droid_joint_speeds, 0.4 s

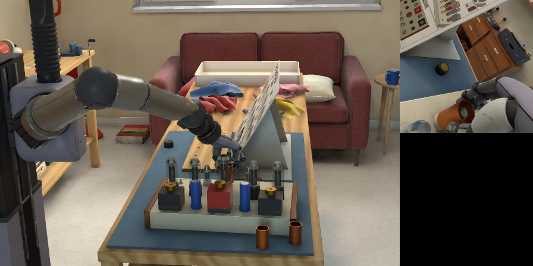R joints 127 35 47 108 -94 -31 46, 525 -31 101, 1 4 -100, 86 50 2, 21, tips 12 23 104, 20 57 105, 5 57 104, -8 36 47. Torso joints 730. Base. Camera 668 -1572 718, -13 94 -31, 99 13 -3

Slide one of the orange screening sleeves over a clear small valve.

[-0.05, 0.02, 0.03, 0.01, -0.08, -0.02, 0.05, 0.92, 0.000, 0.000, 0.000, 0.000, 0.000, 0.000, 0.000, 0.000, 0.000, 0.000, 0.000, 0.000, 0.001, 0.000, 0.000, 0.000]
